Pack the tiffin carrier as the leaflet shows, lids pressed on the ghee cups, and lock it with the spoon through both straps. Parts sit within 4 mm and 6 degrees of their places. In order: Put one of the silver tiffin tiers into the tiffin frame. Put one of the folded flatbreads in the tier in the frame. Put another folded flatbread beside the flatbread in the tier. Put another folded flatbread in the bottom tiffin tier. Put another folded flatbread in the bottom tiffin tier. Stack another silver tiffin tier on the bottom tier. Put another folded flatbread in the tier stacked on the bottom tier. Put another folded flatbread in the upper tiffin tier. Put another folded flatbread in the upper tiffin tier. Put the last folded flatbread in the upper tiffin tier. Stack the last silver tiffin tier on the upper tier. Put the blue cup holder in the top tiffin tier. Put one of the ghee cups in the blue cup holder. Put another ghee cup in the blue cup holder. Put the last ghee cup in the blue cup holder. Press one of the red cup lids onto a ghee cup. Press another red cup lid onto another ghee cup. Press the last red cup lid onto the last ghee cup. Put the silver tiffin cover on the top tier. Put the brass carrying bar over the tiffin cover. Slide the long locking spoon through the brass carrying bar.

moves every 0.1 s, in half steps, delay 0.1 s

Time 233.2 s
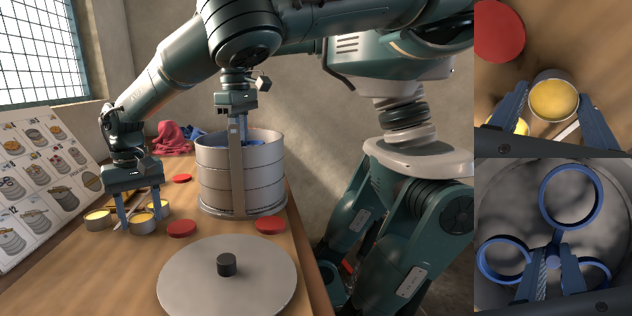C516 R504540411500600500444500417017e509481486 L450570381500600500411500455052e506485339

R500508502
hold
hold
L500494500
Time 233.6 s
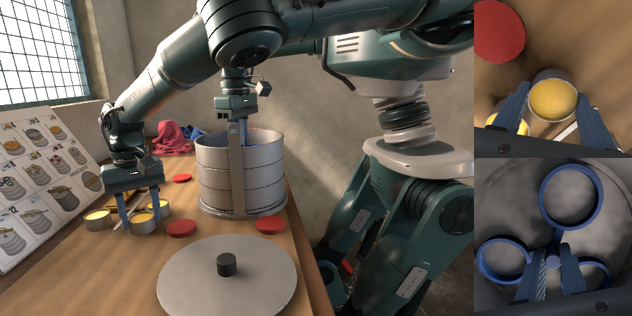C516 R503542411500600500444500417017e509482486 L450570381500600500411500455051e506485339

L500482500
L506460502
L514438503
L524422509
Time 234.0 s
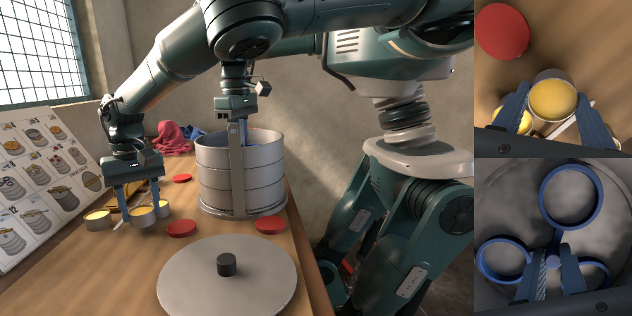C516 R503542411500600500444500417017e509482486 L451564381500600500411500455051e506483338

Re500500498 L531418516e507448476
L531434514e507454482
L524456509
L514478503
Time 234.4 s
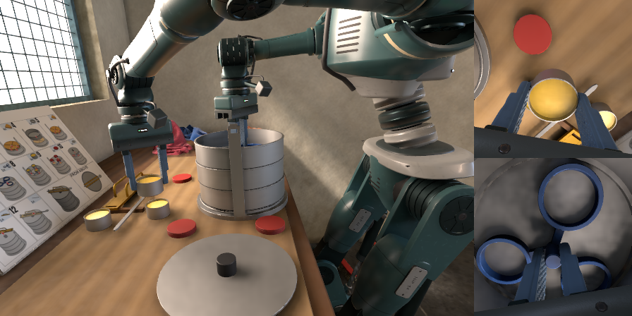C516 R504542411500600500444500417017e509482486 L457549383499600500410499455051e508473332

hold
hold
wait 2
R500502500500500500518
hold
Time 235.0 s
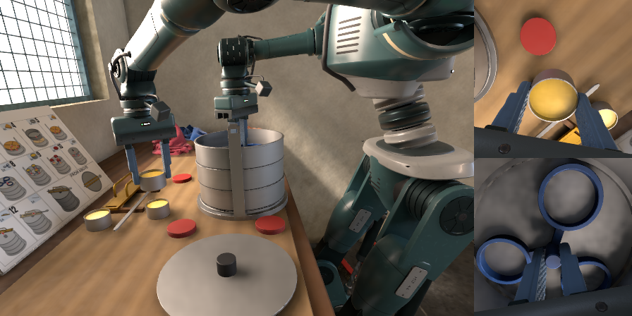C516 R504542411500600500444500417017e509482486 L458547384500600500411500455051e508472331

hold
hold
hold
hold
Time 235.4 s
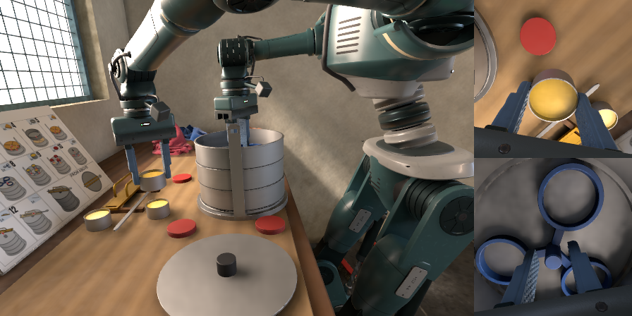C516 R504542411500600500444500417035e509482486 L458547384500600500410500455051e508472331

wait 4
R500498500
R500488500
R498476500
R494462504500506500500
R487452513500514500500
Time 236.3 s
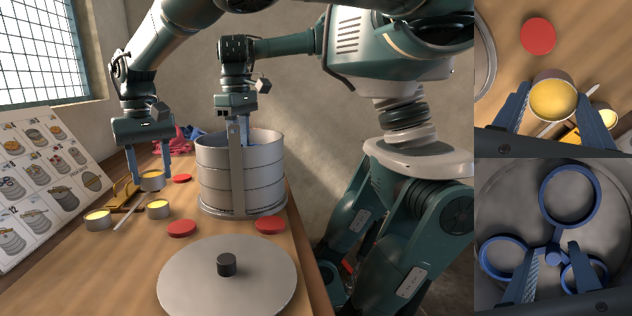C516 R503540411500600500444500417035e509481486 L458547384500600500410500455051e508472331

R466448532500534500500
R445454553500556500537
R425470568500572500500
R416488574500582500500 L502496502
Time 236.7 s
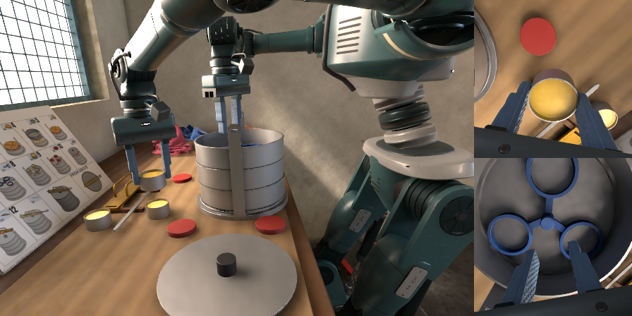C516 R497530417500600500425500433039e510475491 L458547384500600500411500455051e508472331

R412500577500586500500 L510482503
R416508576500584500500 L520462509
R424530572500578500500 L535432516
R431554564500570500500e507520518 L551410525
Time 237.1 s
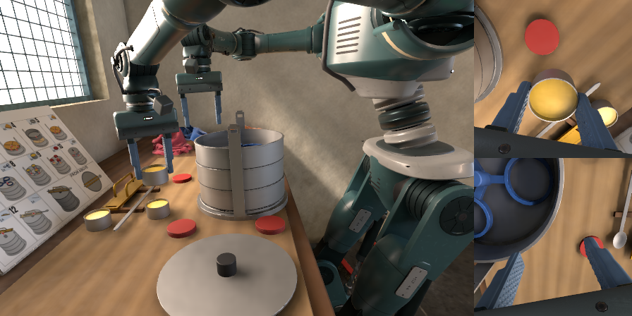C516 R478529433501600500401501488072e512475500 L460544385500600500410500455051e509469330

R439580557500560500500e505530510 L566410537
R447596553502554502500 L580430546
R452598548502548502500 L599462549e508468500
R456588540500540502500 L617486548e506472502
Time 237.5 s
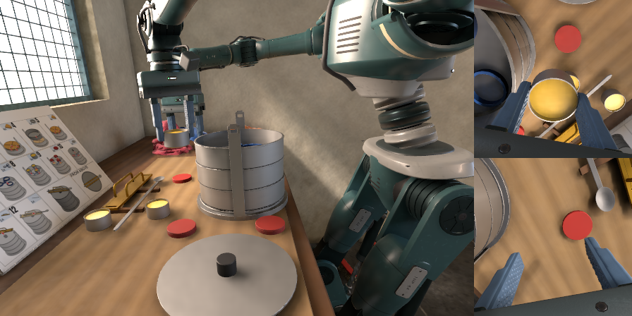C516 R465544446501600500406501535072e513482503 L474527392499600500410499455051e511460327

R469570526500528502500 L628502536e506482498
R483554513500516502500 L627506520e508488492
R492532502500506502500 L608512503e507494490
R498516500 L582520494
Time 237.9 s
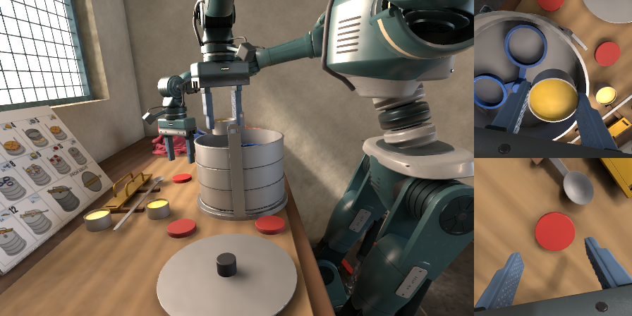C516 R458560452500600500417501555072e514489500 L499525399499600500410499455051e513455327

R500506498 L546530494
L518534497
L502526498
L500514498
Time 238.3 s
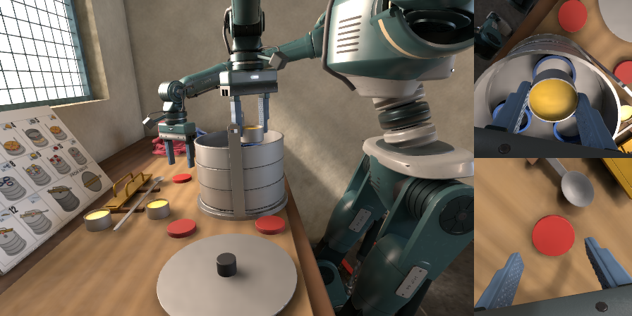C516 R458562452500600500417500556072e514490500 L510531398500600500411500455051e513457325

hold
L500502500
hold
hold
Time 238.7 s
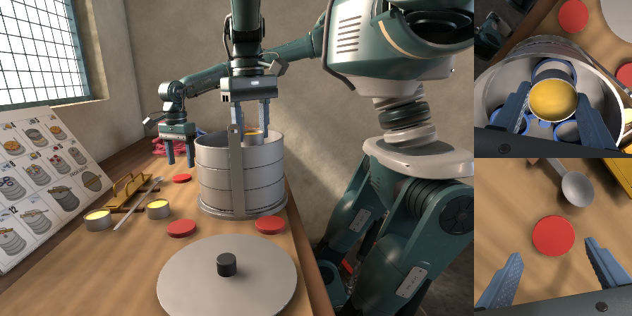C516 R458562452500600500417500556072e514490500 L510533398500600500410500455051e513458325

L498502500
L498506498
L498518498
L498526498
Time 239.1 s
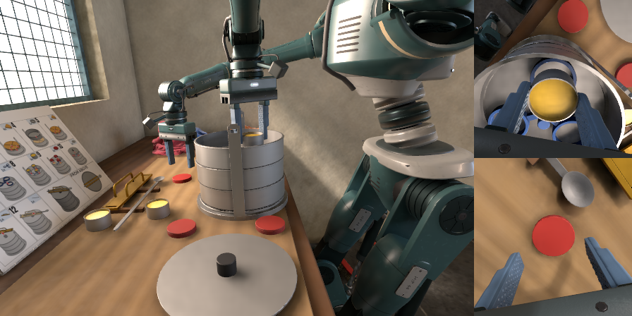C516 R458562452500600500417500556072e514490500 L510534398500600500411500455051e513459325

L498530498
L502528500
L502524500
L500518500
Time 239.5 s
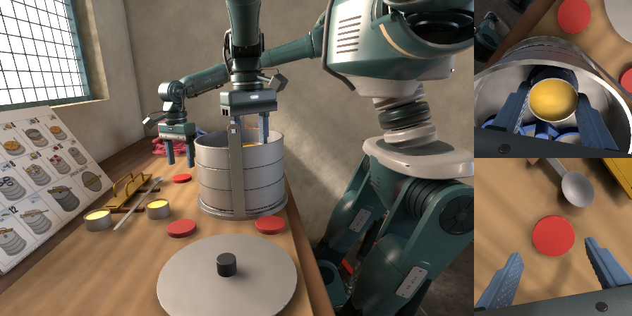C516 R458562452500600500417500556072e514490500 L510540398500600500411500455051e512462326

L500512500
L500508502
hold
L500502500500500500514
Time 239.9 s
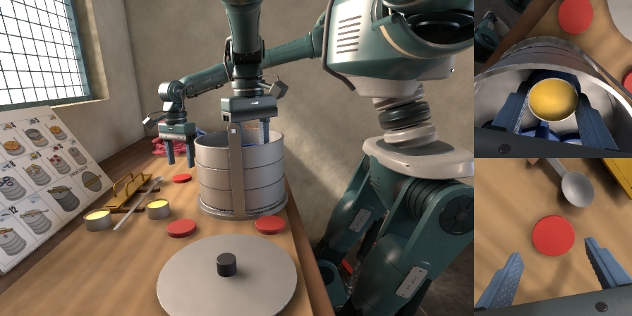C516 R458562452500600500417500556072e514490500 L510542398500600500411500455051e511464326

L500500500500500500509
hold
L500500500
L500498500
L500488498e504484498
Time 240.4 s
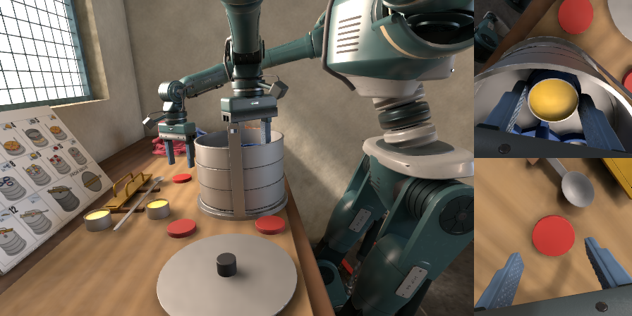C516 R458562452500600500417500556072e514490500 L510543398500600500411500455060e511464326

L500472496e508478494
L498454496500504500500e510476494
L488442499500508500500e510474494
L458446500500522500500e508478496
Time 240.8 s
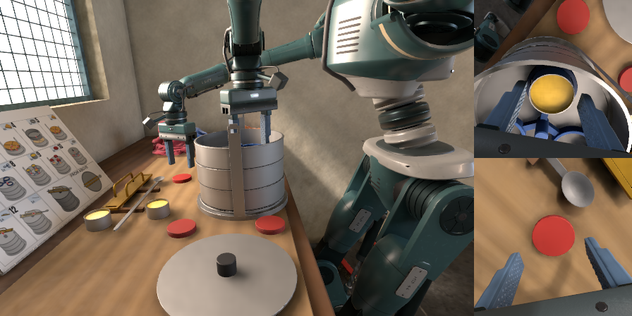C516 R458562452500600500417500556072e514490500 L510537397500600500410500456060e512460325

L426458502500538500504e502488502
L396474499500556500500e495502510
L380486496500566500500e487512519
L378494496500566500500e481518529
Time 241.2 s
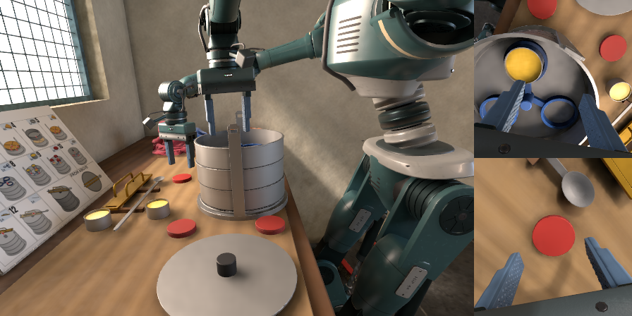C516 R458562452500600500417500556072e514490500 L496528397500600500402500481064e513458325

L386500500500562502500e480518535
L402516499500556502500
L416536498498548502500
L432564499498536502500
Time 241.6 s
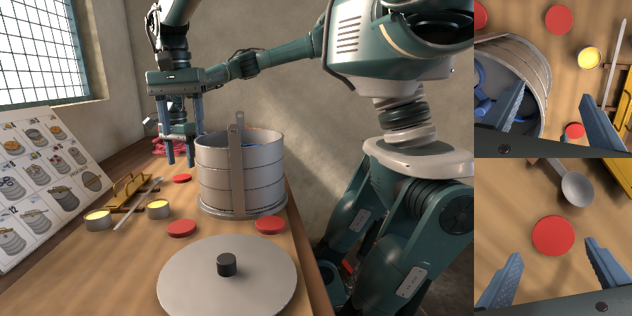C516 R458562452500600500417500556072e514490500 L472528397500600500403500526064e509462332

L446586501500530502500
L454604500500526502500e484556537
Re500498500 L458608502500522502500e488556539
L468590502500516502500
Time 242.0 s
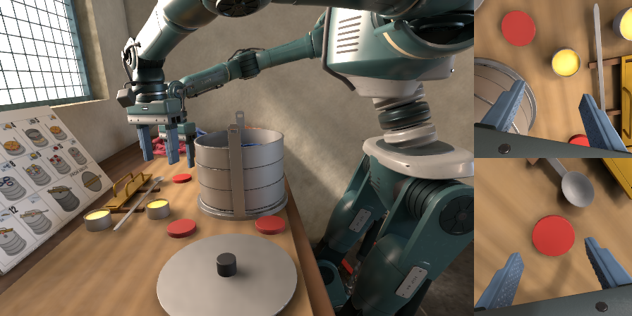C516 R458562452500600500417500556072e514490500 L459544396501600500412501548064e505472340

L480566499500512502500
L492538498
L498518498
L500506500
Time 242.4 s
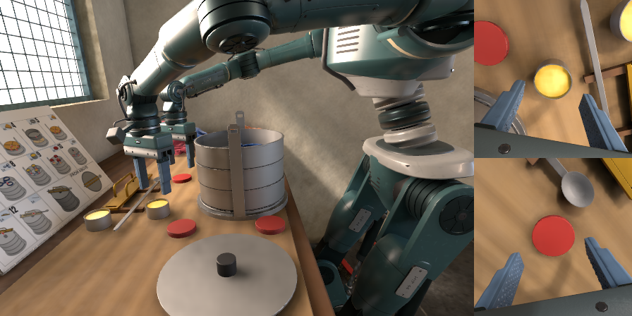C516 R458562452500600500417500556072e514490500 L455559396500600500417500556064e504481345

hold
hold
hold
L500514500
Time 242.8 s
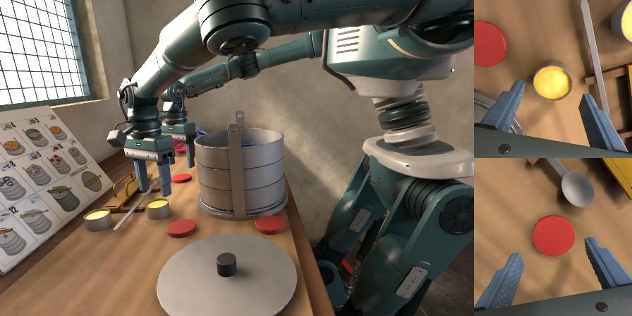C516 R458562452500600500417500556072e514490500 L455559396500600500417500556064e504481345

L502528500
L504540498
L502540498
L502532500
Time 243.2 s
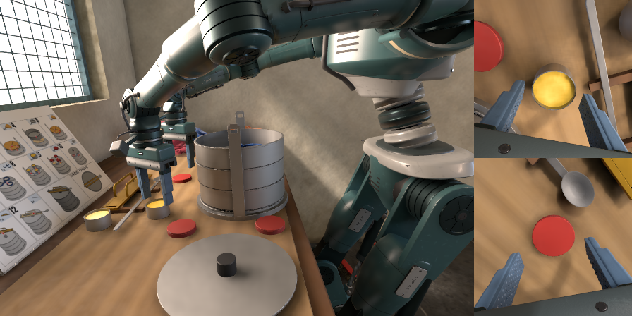C516 R458562452500600500417500556072e514490500 L455566396500600500417500556064e504484346

L500518500
hold
hold
L500500502500500500476
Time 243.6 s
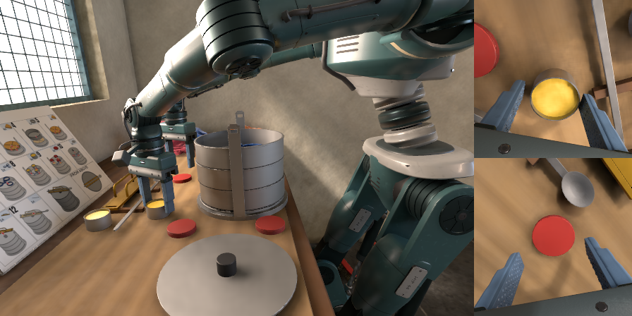C516 R458562452500600500417500556072e514490500 L455569396500600500417500555064e504487346

hold
hold
hold
L500498500
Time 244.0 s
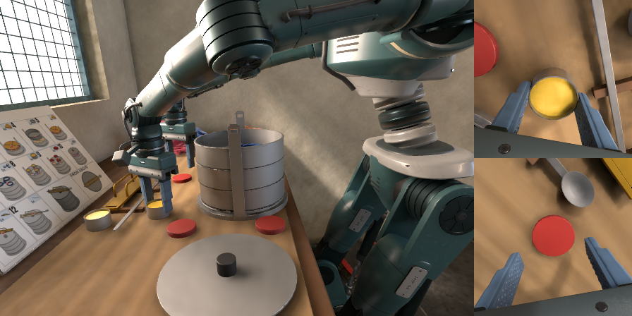C516 R458562452500600500417500556072e514490500 L455569396500600500417500555050e504487347

L498494500
L498486502
L502464508e498474496
L507442512e498462492
L511424519e499456490
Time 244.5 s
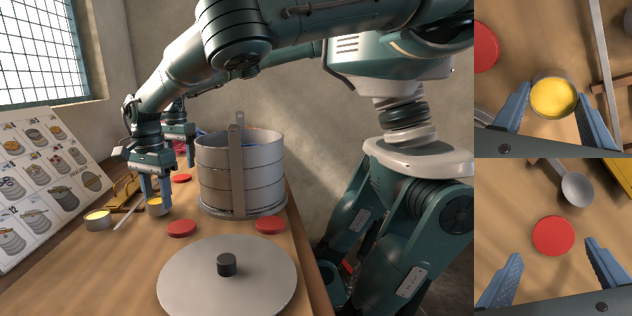C516 R458562452500600500417500556072e514490500 L455566397500600500417500556050e504485346

L513420525e498454498
L513436521
L509456514
L504482506
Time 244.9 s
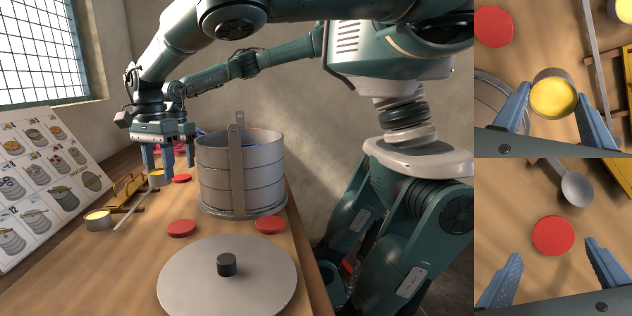C516 R458561452500600500417500556072e514490500 L458550401499600500417500555050e504476345

hold
hold
hold
L500498500
L502490504
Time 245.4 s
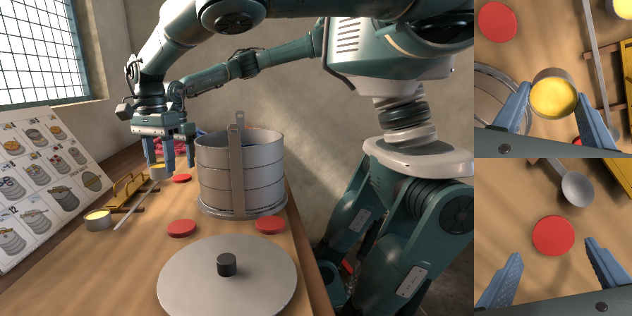C516 R458562452500600500417500556072e514490500 L458548402500600500417500555050e504475345

L506474510
L511448517
L515422527
L528408537e503450510
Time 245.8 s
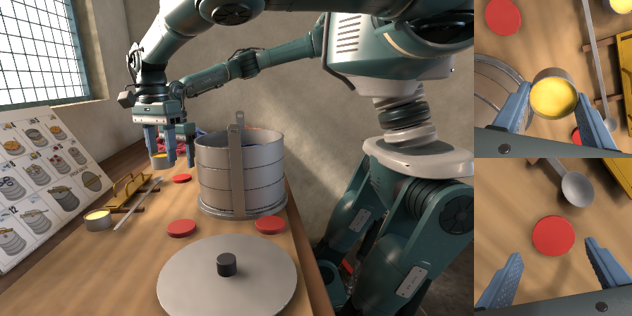C516 R458562452500600500417500556072e514490500 L460540404500600500417500555050e504472345

L546414546e505446512
L567436549
L589468550
L606492543
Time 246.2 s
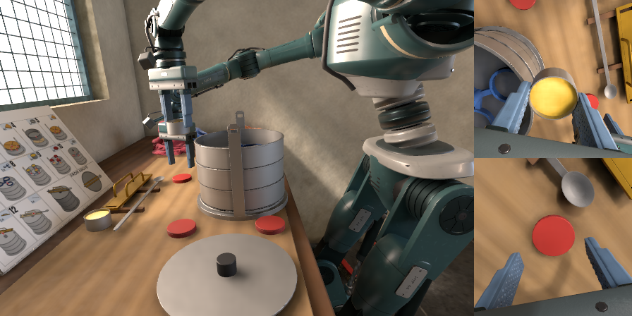C516 R458562452500600500417500556072e514490500 L471525414499600500417500555050e504462347

L620502536e504482500
L624502528e504480502
L621502520e504480502
L605506517
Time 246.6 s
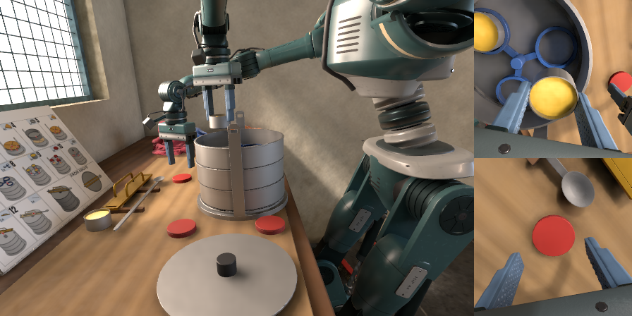C516 R458562452500600500417500556072e514490500 L496525421499600500417499555050e505458347

L581518516
L551526513
L524532509
L506528504
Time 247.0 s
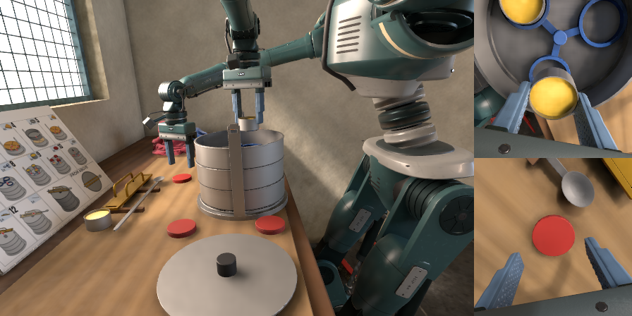C516 R458562452500600500417500556072e514490500 L511529424500600500417500556050e505457350

L500518500
L500510500
L500504500
hold
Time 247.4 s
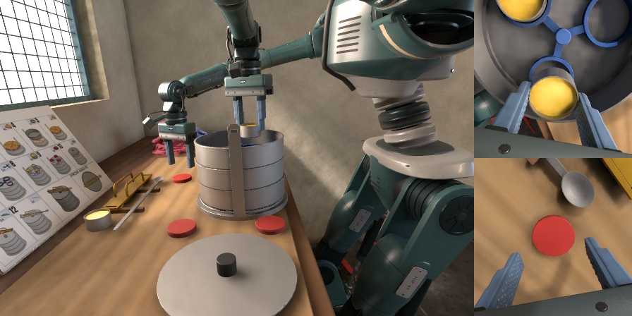C516 R458562452500600500417500556072e514490500 L511532424500600500417500555050e504460351

hold
L502506500
L502516500
L504526500
L502530502
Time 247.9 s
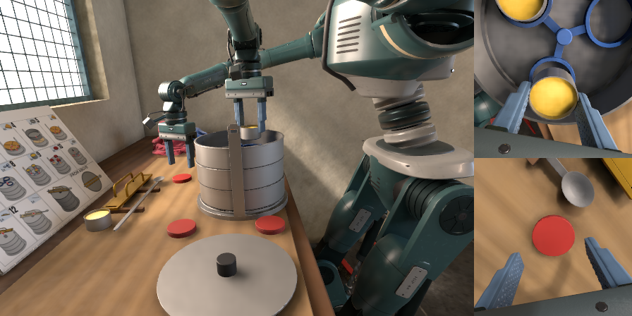C516 R458562452500600500417500556072e514490500 L512534424500600500417500555050e504461352

L502530502
L500526500
L500520500
L500514500e500500504
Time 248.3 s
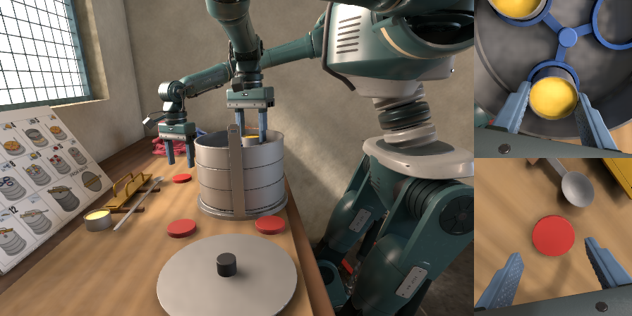C516 R458562452500600500417500556072e514490500 L512540424500600500417500556050e503464353

L500508500
L500504500
hold
L500506498500500500514
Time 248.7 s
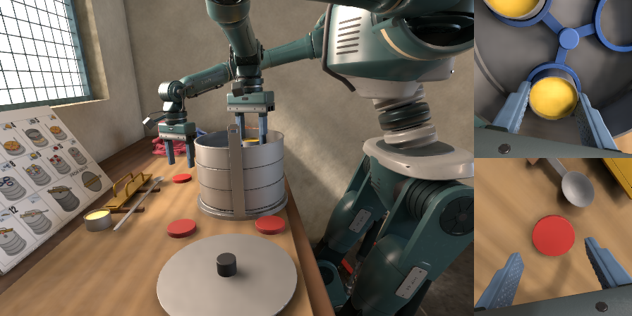C516 R458562452500600500417500556072e514490500 L512542424500600500417500555050e503464353

L500506498500500500510
hold
L500500500
L500498500
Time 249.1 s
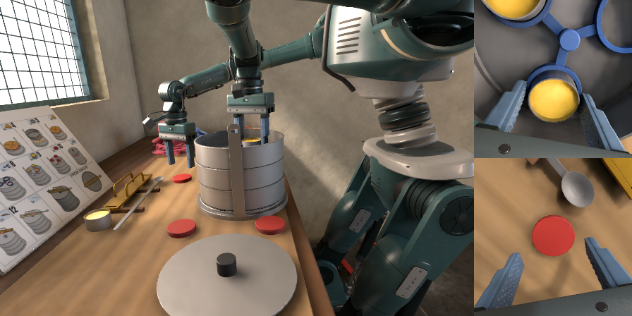C516 R458562452500600500417500556072e514490500 L512543424500600500417500555060e503465353

L500488502
L500476502
L498458500
L492444496
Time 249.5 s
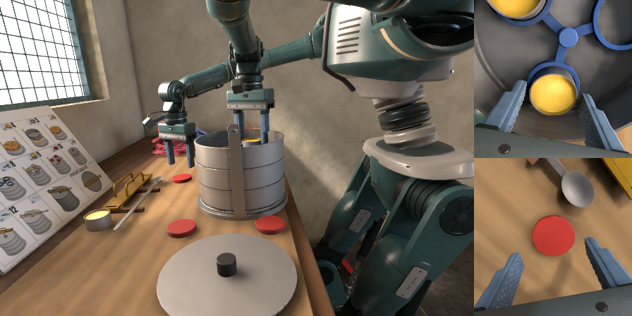C516 R458562452500600500417500556072e514490500 L512539425500600500417500555060e504464353

L471446485500504500500
L446460469500506500500
L418476454500508500500e509492449
L399486445500512500504
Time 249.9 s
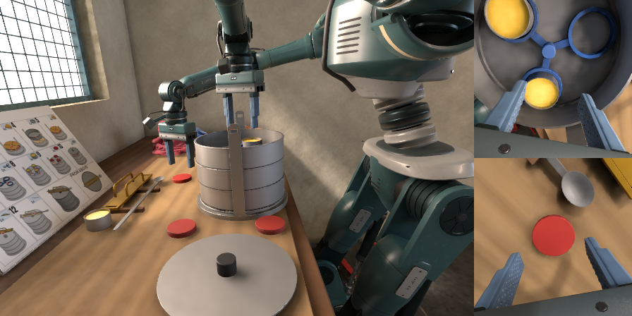C516 R458562452500600500417500556072e514490500 L504529420500600500418500558060e505459347

L387492438500512500500
L383496434500512500500
L385502436500512500500e505514476
L391514439498512502500e500516492
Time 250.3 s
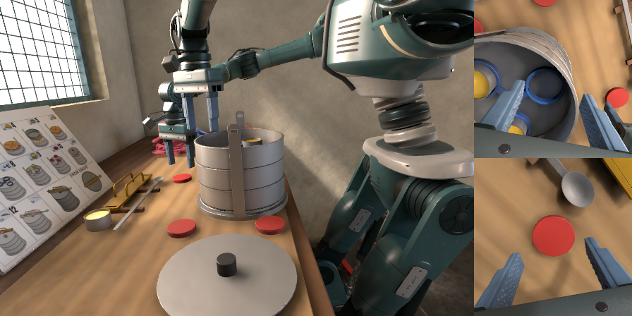C516 R458562452500600500417500556072e514490500 L480528407500600501424500565064e507462338

L399536445498510502500e496528500
L403558449500510502500e492540508
L405578451500510502500e489548521
L409590453500510502500
